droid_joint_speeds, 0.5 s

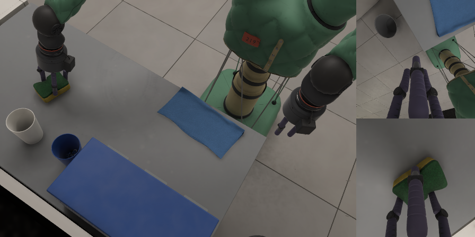R joints 25 66 -3 49 -23 48 -90, 710 -485 26, 20 -9 -97, 95 -24 22, 61. L joints -2 21 21 96 -29 46 20, 515 185 145, 0 0 -100, -6 -100 0, 26. Torso joints 265. Camera 999 92 857, -43 -20 -88, -54 84 7

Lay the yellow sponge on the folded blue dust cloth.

[-0.05, -0.16, -0.02, 0.08, 0.02, 0.11, 0.00, 0.42, 0.00, 0.00, 0.00, 0.00, 0.00, 0.00, 0.00, 0.74, 0.000]
